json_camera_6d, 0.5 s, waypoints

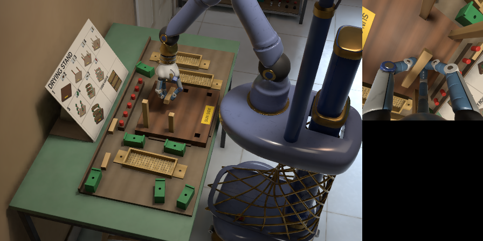R -57 -96 1868, -5 85 52, -98 -16 15, 14, tips 0 -23 147, 8 8 143, -8 8 143. Base. Camera 1420, 0 -68 -74
{"arm": {"position": [-0.057, -0.096, 1.868], "rotation": [-0.212, 0.502, -0.839, -0.976, -0.156, 0.154], "gripper": 0.014, "thumb": [0.000, -0.023, 0.147], "index": [0.008, 0.008, 0.143], "middle": [-0.008, 0.008, 0.143]}, "base": [0.000, 0.000, 0.000]}

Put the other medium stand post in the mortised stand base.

{"arm": {"position": [-0.038, -0.135, 1.874], "rotation": [-0.171, 0.156, -0.973, -0.979, -0.138, 0.150], "gripper": 0.000, "thumb": [0.000, -0.003, 0.137], "index": [0.011, -0.005, 0.141], "middle": [-0.010, -0.006, 0.140]}, "base": [0.000, 0.000, 0.000]}
